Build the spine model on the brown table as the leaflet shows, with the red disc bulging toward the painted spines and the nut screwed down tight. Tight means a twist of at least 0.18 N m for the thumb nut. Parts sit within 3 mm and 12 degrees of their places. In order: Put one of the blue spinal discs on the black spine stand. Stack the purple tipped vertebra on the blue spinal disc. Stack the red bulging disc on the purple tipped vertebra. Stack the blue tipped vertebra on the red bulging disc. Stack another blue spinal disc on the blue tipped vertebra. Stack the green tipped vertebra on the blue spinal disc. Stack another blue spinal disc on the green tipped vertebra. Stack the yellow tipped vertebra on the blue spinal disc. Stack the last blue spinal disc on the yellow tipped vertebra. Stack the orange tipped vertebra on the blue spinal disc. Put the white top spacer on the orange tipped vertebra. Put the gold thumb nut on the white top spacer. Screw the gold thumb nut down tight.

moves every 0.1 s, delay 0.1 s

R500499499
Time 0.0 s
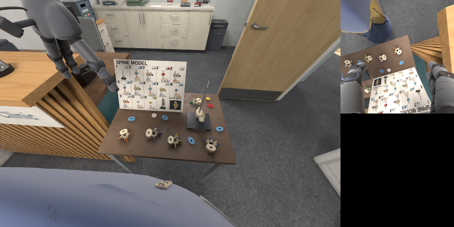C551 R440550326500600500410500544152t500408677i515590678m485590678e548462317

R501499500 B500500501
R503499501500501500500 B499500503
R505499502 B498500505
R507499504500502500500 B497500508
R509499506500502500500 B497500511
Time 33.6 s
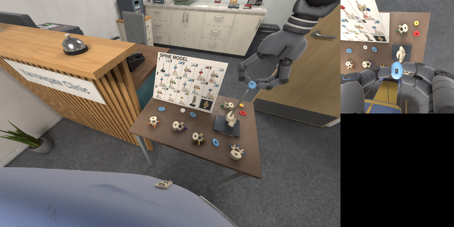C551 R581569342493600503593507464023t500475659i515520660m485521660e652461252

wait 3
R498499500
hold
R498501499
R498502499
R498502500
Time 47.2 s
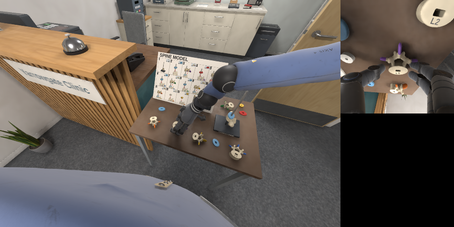C551 R510637340458590512472499404057t500459677i515540678m485539678e645521311

Rt500505500i500495500m500495500
Rt500505500i500495500m500495500
Rt500505500i500495500m500495500
Rt500505500i500495500m500495500
Rt500499500i500495500m500499500
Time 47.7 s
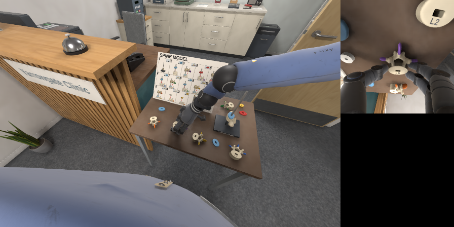C551 R510637340458590512472499404044t500467677i515534678m485533678e645521311

Rt500499500i500495500
Ri500495500
Ri500495500
Rt500504499i500498499m500497499
Rt500509498i500495499m500493498
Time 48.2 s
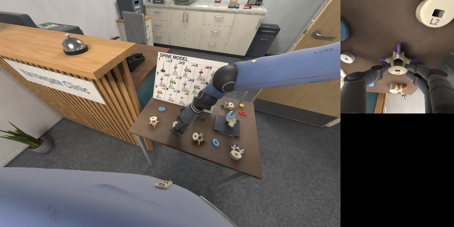C551 R510637340458590512472500404043t500466677i515531678m485532678e645521311

Rt500513497i500492498m500490498
Rt500512497i500491498
Rt500512497m500490498
Ri500490498
hold
Ri500491498
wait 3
R499496499e500496498
R498492499
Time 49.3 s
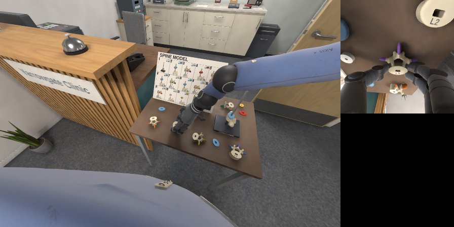C551 R510636340458590512472500404040t500468676i515530678m485531678e645520311

R498487500
R499483500
R499479500
R499476499
R500472499e503479489
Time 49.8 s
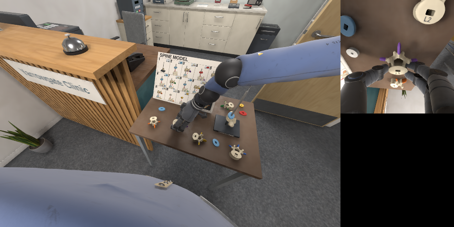C551 R510627340458590512472500404040t500468676i515530678m485531678e645513308

R501469499e505476486
R503467498e507478483
R505467498500501500500e510480481
R507468499
R509470500500501500500
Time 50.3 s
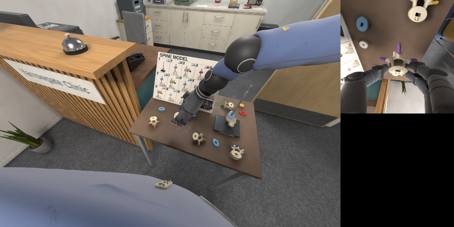C551 R512611339458590513471500404040t500468676i515530678m485531678e648500300

R511471500500502500500
R512472499500502500500
R513474499499502500500e511487477
R512477499499502500500e510487478
R510481499500502500500
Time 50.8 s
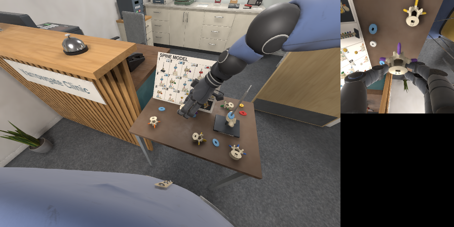C551 R520596339458590514467500405040t500468676i515530678m485531678e654493288

R508486499
R506490500500501499500
R503493499
R501495499
hold
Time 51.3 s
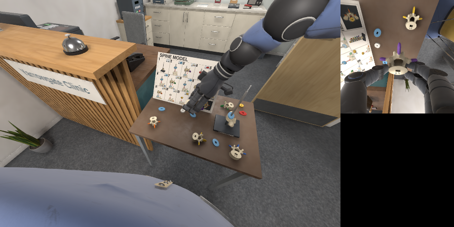C551 R523591339459590515466500406040t500468676i515530678m485531678e656490283

hold
hold
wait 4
R500495499
R502490499
R504485499500501500500
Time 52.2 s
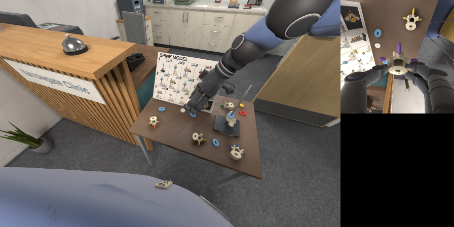C551 R524589339459590515466500406040t500468676i515530678m485531678e657489282

R507481499
R510476500
R512472500500501499500e507488478
R513471501e507487476
R514472501500501499500e508491477
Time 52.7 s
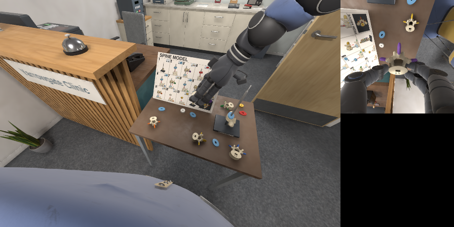C551 R531576339459590516464501407040t500468676i515530678m485531678e660484271

R516474501e509495477
R518475500499501500500e510495476
R519476500499502500500
R521477501
R523481502
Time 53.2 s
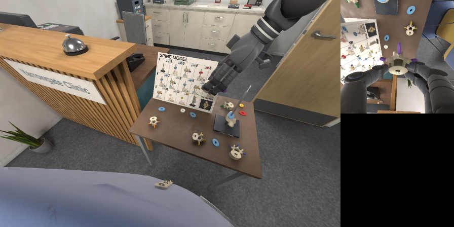C551 R541563340460590517462500407040t500468676i515530678m485531678e664481259

R525485502500501499500
R527490502
R528494502500500499500e511505478
R530497501e511506478
R530499500e512509479
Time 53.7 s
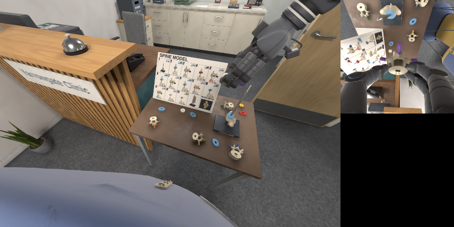C551 R557558341460590517462500408040t500468676i515530678m485531678e670483247

R530500501e512510480
R530501502e510509482
R529501502
R527502501
R524503501
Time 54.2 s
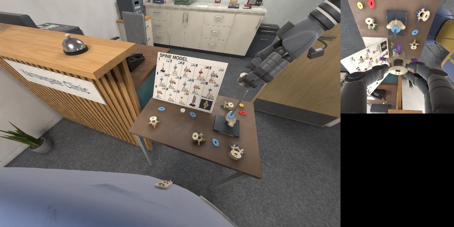C551 R574560342460590517462500408040t500468676i515530678m485531678e675488238

R520503501
R515502500
R509501500
R504500500
hold
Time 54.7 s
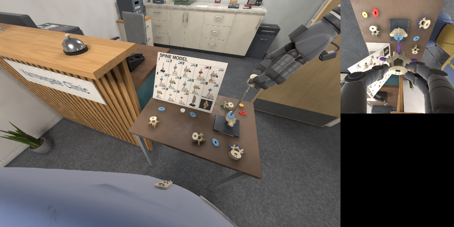C551 R582561342460590517462500408040t500468676i515530678m485531678e677490235

hold
hold
R499499499500500499500
R498500500499500498500
R498501500
R498502500499500499500e500499500
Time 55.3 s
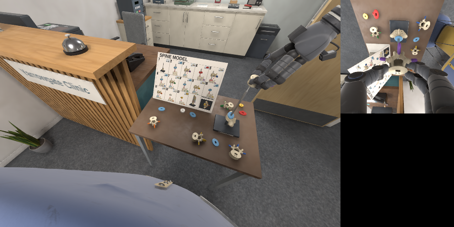C551 R582562342462591516462500408040t500468676i515530678m485531678e676489236

R498502499e500500499
R498502499e501502499
R498502499e502503499
R498502500
R498503500
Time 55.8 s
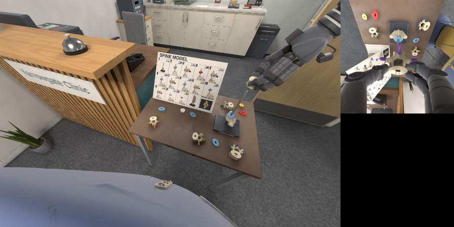C551 R582564342462591515462500408040t500468676i515530678m485531678e676489237

R498503500
R498503499
R498503499
R499504500
R499505500
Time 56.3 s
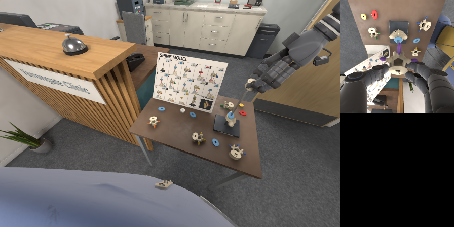C551 R582567342462591515462500408040t500468676i515530678m485531678e677490237

R499505499
R499504499
R498504499
R498504499
R498503500
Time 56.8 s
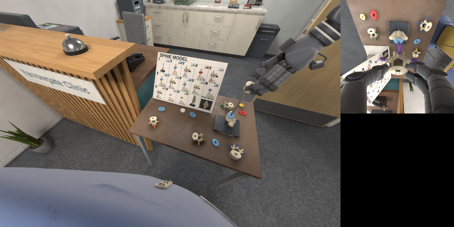C551 R582570342462591515462500408040t500468676i515530678m485531678e677492238

R499503500
R499503499
R498503499
R498503500
R499503500
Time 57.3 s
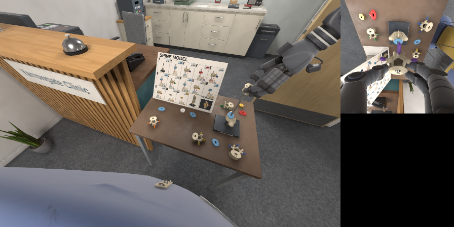C551 R582572342462591515462500408040t500468676i515530678m485531678e678493238

R499504500
R499504500
R499504499
R499504499e502502497
R498504499
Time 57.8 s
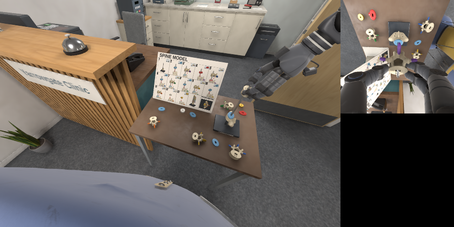C551 R582575342462591515462500408040t500468676i515530678m485531678e678494239

R498503499
R498504499
R499504500
R499504500
R498504499
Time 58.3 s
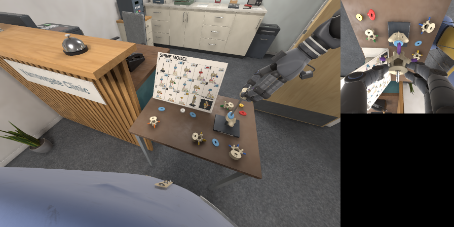C551 R582578342462591515462500408040t500467676i515530678m485531678e678496239

R498503499
hold
R499500499
hold
hold
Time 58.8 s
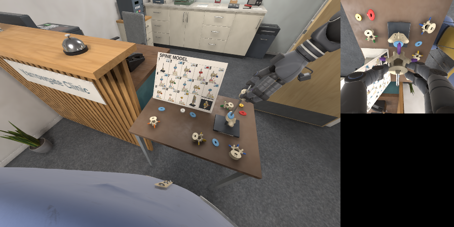C551 R582579342462591515462500408040t500467676i515530678m485531678e679496239

R498498500
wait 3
R499500499
R499502499
R499503499
R498504500
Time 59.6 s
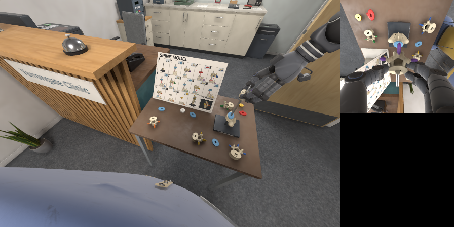C551 R582580342462591515462500408040t500467676i515530678m485531678e679497240

R498505500
R498505500
R499504500
R499504500
R499504499
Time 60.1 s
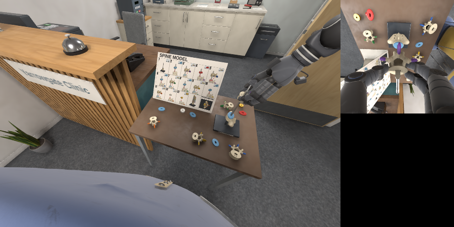C551 R582583342462591515462500408040t500468676i515530678m485531678e679498240

R499504499
R498504499
R498504500e501502499
R499504500e501501498
R499504500
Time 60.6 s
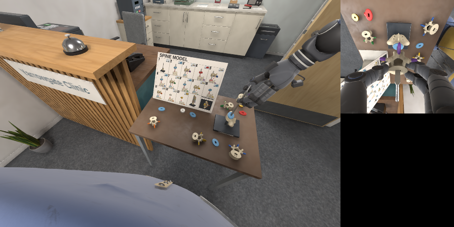C551 R582586342462591515462500408040t500467676i515530678m485531678e680499241

R498505499
R498505499
R499504499
R499504499
R499504500
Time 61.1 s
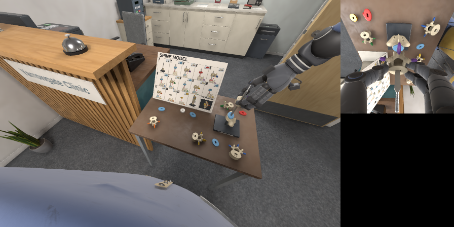C551 R582589342462591515462500408040t500467676i515530678m485531678e680501241

R499504500
R499505500
R499505499
R499504499
R499504499
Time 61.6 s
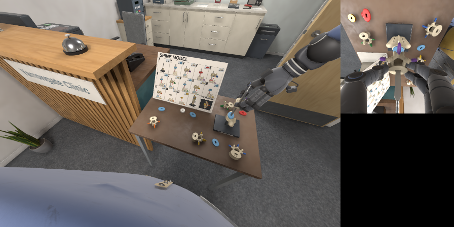C551 R582593342462591515462500408040t500467676i515530678m485531678e681502242

R499504499
R498504499
R498504500
R499504500
R499504500
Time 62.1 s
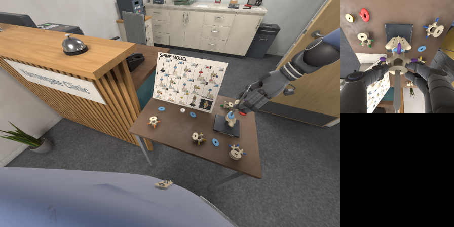C551 R582596342462591515462500408040t500467676i515530678m485531678e681504243

R498504500
R498505500
R499505500
R499504499
R498504499e501502499
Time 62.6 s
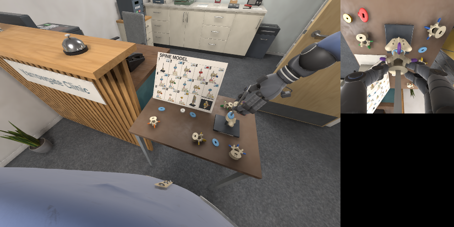C551 R582599342462591515462500408040t500468676i515530678m485531678e681506244

R498504500e501502499
R499504500e502504499
R499505499e502505499
R498504499
R498504499
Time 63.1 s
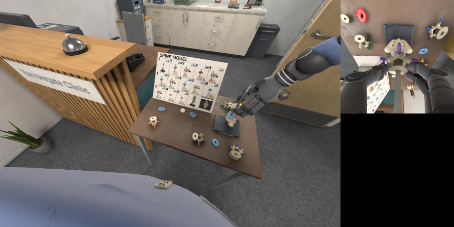C551 R582602342462591515462500408040t500468676i515530678m485531678e681506244

R499504500
R499504500
R499504499
R499504499
R499504499
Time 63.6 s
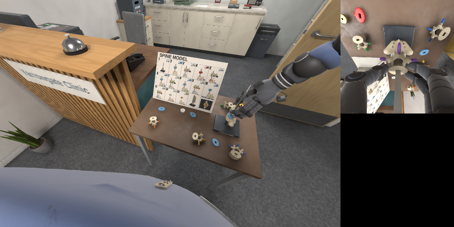C551 R582605342462591515462500408040t500468676i515530678m485531678e682508245

R499504499
R499504499
R499504500
R499504500
R498503500
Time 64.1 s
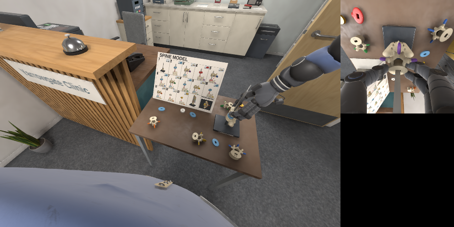C551 R582608342462591515462500408040t500468676i515530678m485531678e682510246

R498502500
R498502500
hold
R499500500
R499500500
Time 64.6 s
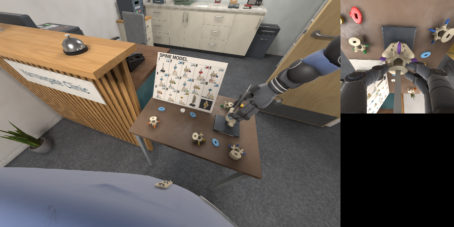C551 R582610342462591515462500408040t500468676i515530678m485531678e682511246

R499501500
hold
R499500500
R499500500
R499500500
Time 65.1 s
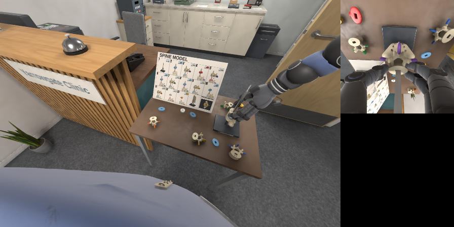C551 R582611342462591515462500408040t500468676i515530678m485531678e683511247

R498500499
hold
R499499500
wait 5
Rt500511497
Rt500505499i500496499m500496499
Rt500499500i500501500m500501500
Rt500498500i500502500m500502500
Rt500497500i500503500m500502500
Rt500496500i500504500m500503500
Rt500492500i500509500m500509500
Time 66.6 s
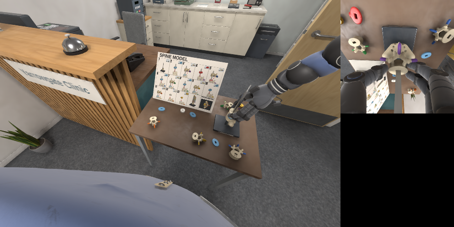C551 R582611342462591515462500408047t500464677i515534678m485534678e682511247

Rt500488500i500513500m500513500
hold
hold
Rm500502500
hold
hold
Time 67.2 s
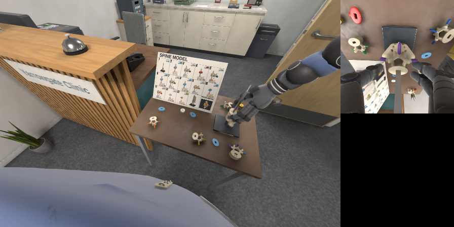C551 R582611342462591515462500408071t500452677i515546678m485546678e682511247

hold
R498494499t500498500i500502500m500502500
R498489499t500496500i500504500m500504500
R499484499t500495500i500505500m500505500
R502482499
R506482497t500496500i500504500m500504500
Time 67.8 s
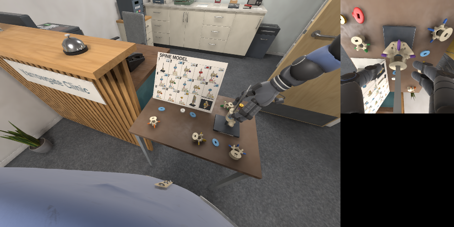C551 R582605342462591516461500408080t500448677i515550678m485551678e682509245

R510483495t500496500i500504500m500504500
R514486494t500496500i500504500m500504500
R515490493e504500482
R512493494e504500484
R508495496e503501489
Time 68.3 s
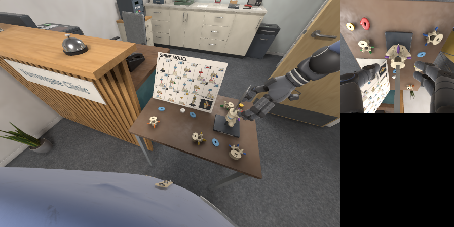C551 R590599339462591516462500408089t500444677i515555678m485555678e684508236

R504498498
hold
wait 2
Rt500498501i500503501m500502501
Rt500489503i500511502m500511502
Rt500481503i500520502m500523502
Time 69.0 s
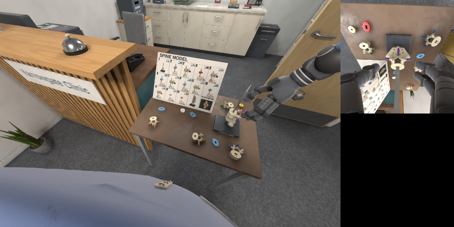C551 R591598339462591515462500408097t500440678i515559679m485559679e684508235

Rt500472500i500529500m500524500
Rt500477498i500520499m500523498
Ri500515498m500515498
Rt500493498m500508498
Rt500497499
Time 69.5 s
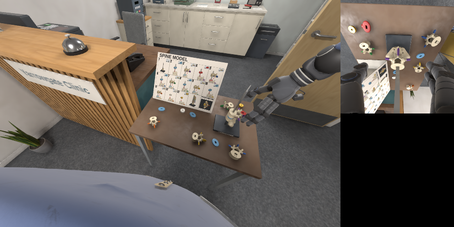C551 R591598339462591515462500408152t500409677i515590678m485590678e684508235

hold
R500498499t500508500i500491500m500492500
R503498499t500512500i500487500m500488500
R506498499500501499500t500511499m500489499
R509498499499501499500t500509499i500491499m500489499
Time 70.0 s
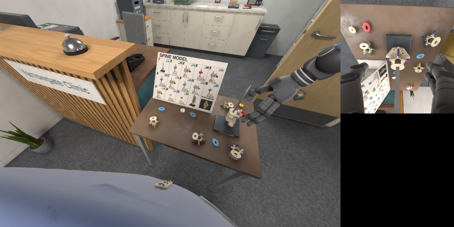C551 R592598338462591515461500408140t500418677i515580679m485580678e684508234

R512497499499501498500t500507500i500490500m500488500
R516497498499502497500t500507500i500489499m500487500
R517497498499502497500t500506500i500489500m500487500
R517496500499502497500t500507500i500489500m500488500
R517497501498502496500t500507500i500488500m500487500e499494497
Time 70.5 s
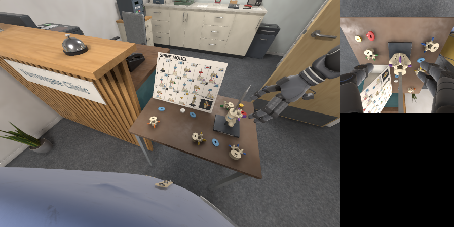C551 R601597338466593515459500409111t500429677i515565678m485562678e685508231

R516497503498503495500t500508500i500488500m500487500
R516498505498503495500t500509500i500488500m500488496
R516498508498503495500t500509500i500488495m500488490
R514500511498504494500t500510500i500488490m500486483
R510502513497504494500t500510500i500487483m500488487
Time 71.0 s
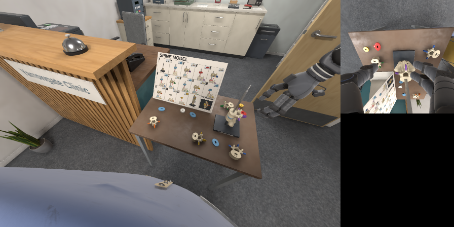C551 R612597342475596513453500412075t500443677i515543673m485538668e683504234

R507505515497504494500t500510499i500488487m500496493
R506507515497504494500t500511491i500496493m500497498e491492523
R506509515498504494500t500512486i500497498e491493522
R504509515498504495500t500511484i500498499
R503510515498504495500t500510492m500498499
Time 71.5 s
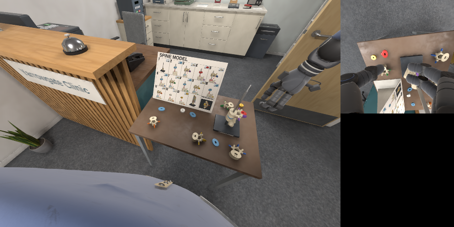C551 R616601349485598509447500415049t500460666i515532661m485532660e678499247

R502512514497503495500t500506502i500493498m500493498
R502513514498503496500t500497503i500499500m500499500
R501513514498503496500t500499497
R502512513498503496500t500501495m500503501
R500513512498503496500t500500498i500501500m500501500
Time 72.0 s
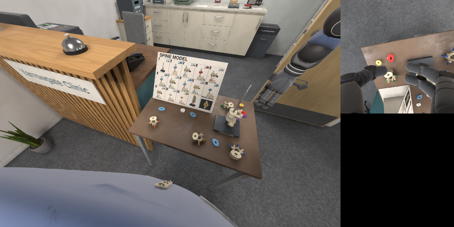C551 R618609358493600504441499419041t500466660i515530660m485529660e673500260

R499515510499502497500t500505498i500495498m500495498e493503519
R499516508499502497500t500502499i500501500m500501500
R499516507
R498516506499501498500
R498516505499501498500
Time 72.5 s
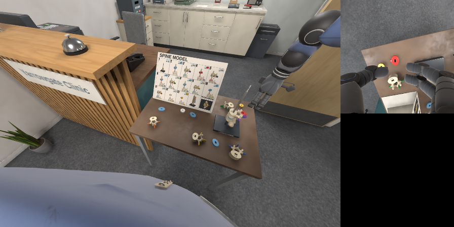C551 R618618362497600502439499421039t500469658i515530660m485530660e670502269

R498517505499501498500
R499518504
R498518504500501499500
R497516503
R497513503500500499500e498507508
